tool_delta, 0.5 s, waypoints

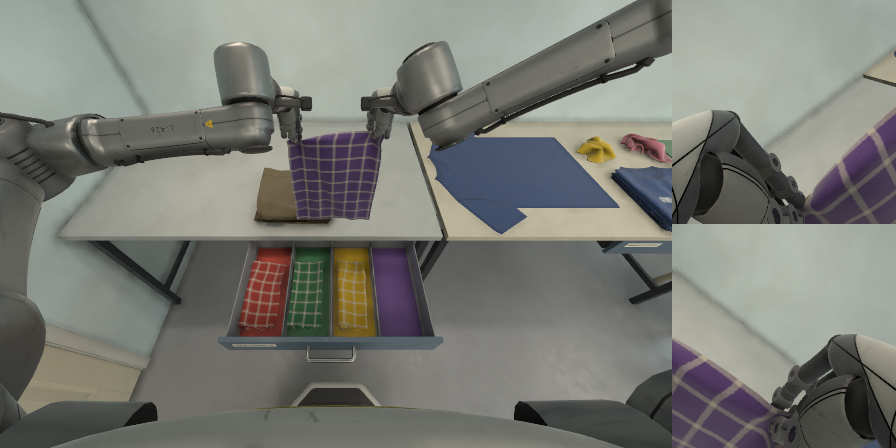R 97 341 538, -6 98 17, -11 -17 98, 0, tips 19 53 131, 27 66 137, 6 56 137, -11 51 132. L -98 340 538, 5 98 17, -9 18 -98, 0, tips 17 -40 135, 25 -55 136, 6 -53 136, -11 -52 131. Base. Head 0 52. Camera 1552, 0 79 62, 100 0 0

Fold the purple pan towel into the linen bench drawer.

R495502502500500500500t500508496i499495499m500491496r500500500 L503498502500500500500t502478492i497513495m500507496r500499500 B533403500
